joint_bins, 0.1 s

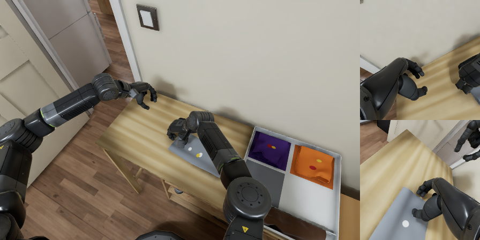R joints 79 -3 -94 44 108 -52 -47, 547 120 856, 0 -4 -100, 10 99 -4, 42, tips 15 18 125, 24 75 125, 7 75 125, -10 40 66, -21 39 60. L joints 67 55 -60 93 62 -58 39, 588 273 986, 8 -23 -97, -100 2 -9, 29, tips 15 -24 124, 24 -68 126, 6 -69 125, -10 -40 66, -21 -39 60. Torso joints 312. Base. Camera 182 -123 1613, 50 31 -81, 47 -88 -5

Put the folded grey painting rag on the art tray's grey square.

128 128 128 127 128 128 128 111 128 128 128 128 128 128 128 128 128 128 128 128 128 128 128 128 128 128 128 128 128 128 78 128 128 128 128 128 128 128 128 128 128 128 128 128 128 128 128 128 128 128
